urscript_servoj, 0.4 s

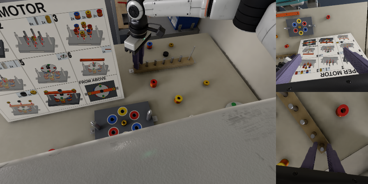R joints 90 20 -106 71 95 -76 6, 548 -118 46, 0 0 -100, -71 71 0, 28. L joints 142 32 -101 78 -49 115 -128, 397 190 475, 0 0 -100, 0 100 0, 128. Torso joints 406. Base. Head -14 60. Camera 135 -16 508, 49 -12 -87, -24 -97 0
servoj([1.5778, 0.3506, -1.8415, 1.2471, 1.6621, -1.3200, 0.1000]) # right
rq_move(199) # right
servoj([2.4849, 0.5599, -1.7635, 1.3690, -0.8486, 2.0080, -2.2413]) # left
rq_move(0) # left
set_torso([0.406])
set_base([0.000, 0.000, 0.0000])
set_head([-0.2374, 1.0472])

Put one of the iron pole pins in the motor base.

servoj([1.5752, 0.3494, -1.8419, 1.2469, 1.6600, -1.3175, 0.1016]) # right
rq_move(255) # right
